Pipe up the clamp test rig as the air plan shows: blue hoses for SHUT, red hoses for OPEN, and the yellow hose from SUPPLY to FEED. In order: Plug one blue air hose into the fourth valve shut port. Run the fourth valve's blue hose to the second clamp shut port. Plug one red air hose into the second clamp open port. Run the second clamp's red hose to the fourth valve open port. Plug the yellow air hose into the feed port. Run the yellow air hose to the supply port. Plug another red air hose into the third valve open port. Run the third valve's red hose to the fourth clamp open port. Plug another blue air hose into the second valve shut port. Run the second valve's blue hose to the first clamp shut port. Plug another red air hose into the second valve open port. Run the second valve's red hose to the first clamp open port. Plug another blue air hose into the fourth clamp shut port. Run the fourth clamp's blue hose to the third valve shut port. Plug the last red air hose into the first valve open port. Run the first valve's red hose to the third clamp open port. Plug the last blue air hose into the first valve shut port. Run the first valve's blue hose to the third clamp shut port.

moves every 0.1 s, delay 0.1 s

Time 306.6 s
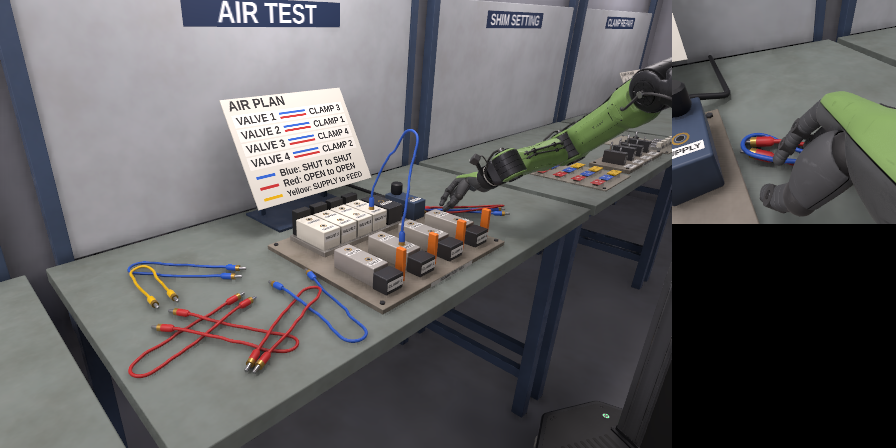C523 R580617559445584502500498600007t520528625i522565626m506533591r483646596e668577575

R498514502499499497500
R499509507500500500500
R500503513500501503500
R499500515501501505500
R498499515500500505500
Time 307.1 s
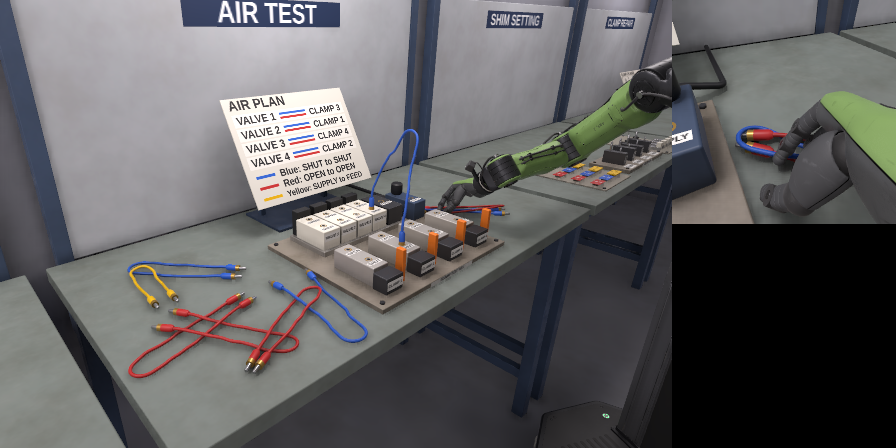C523 R580622563445584502500498600006t520528625i522565626m506533591r482646596e669579574

R497500515500501505500
R496500514500501504500
R494500510
R492499505501501500500
R491499501r500501499
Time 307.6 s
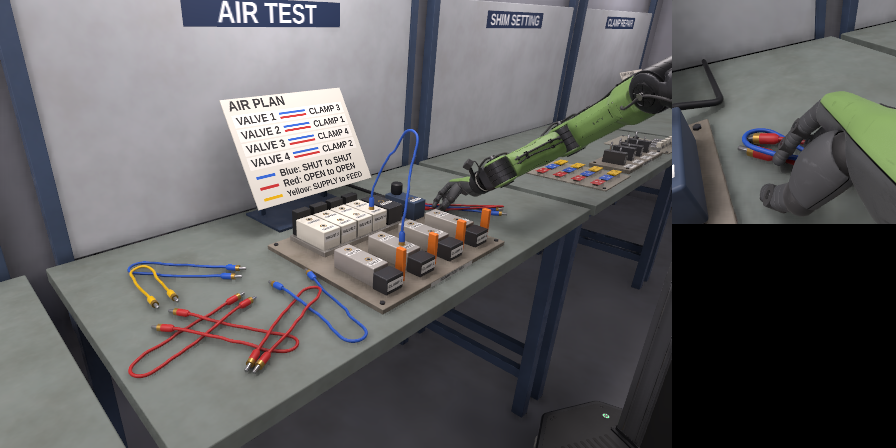C523 R577622569440580503501497600006t520528625i522565626m506533591r482646596e669572579

R492499499500500500500
R494498499500499500500
R496499499
Rr500499500
R499499499
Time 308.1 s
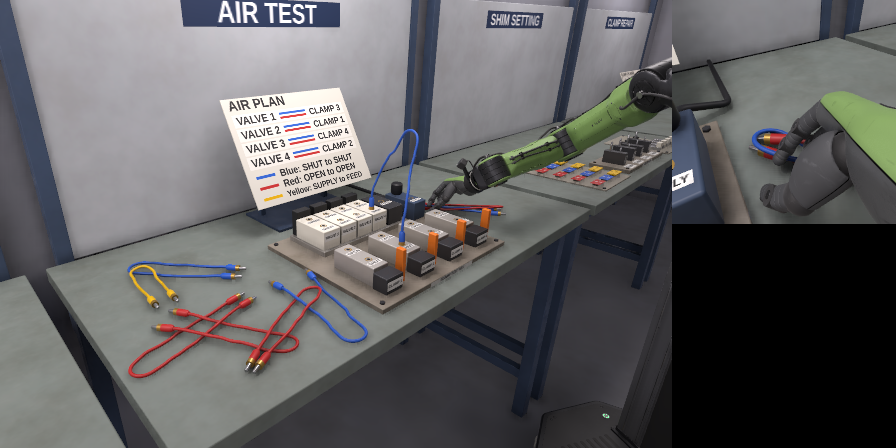C523 R574622569440580503501497600006t520528625i522565626m506533591r482647595e667575577

Rr500498502
hold
hold
hold
R500498499500499501500
R501495498500498502500
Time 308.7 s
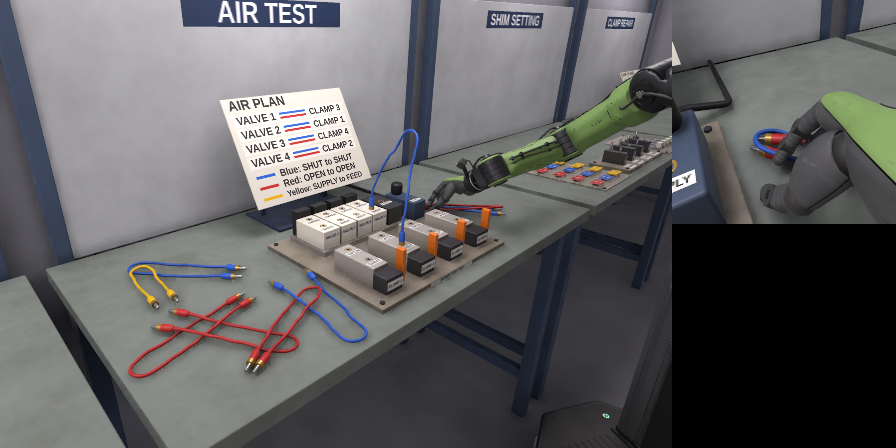C523 R573621569440580503501497600006t520528625i522565626m506533591r483645597e666575577

R501492499501498502500
R502491501501498503500
R504492506501499503500
R506494510501500503500
R507495511501501503500
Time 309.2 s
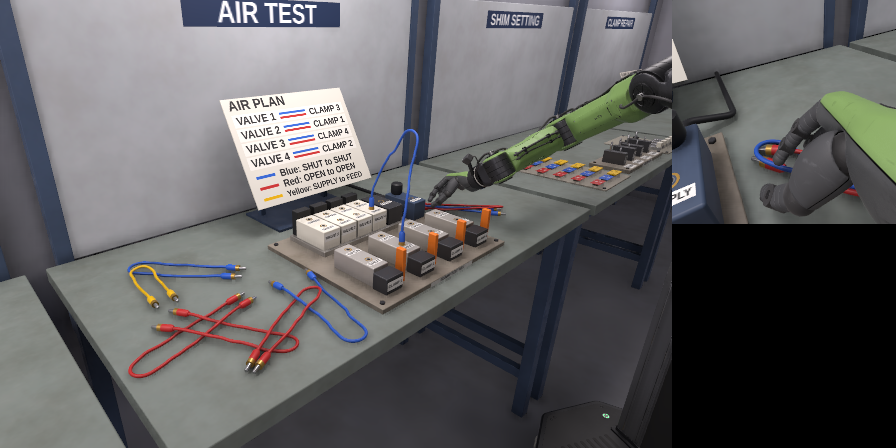C523 R575617570436577502498495600006t520528625i522565626m506533591r483645597e667568581

R507496511501501503500
R507497510500501503500
R506498508500501503500
R505499508500502502500
R505500508500502501500
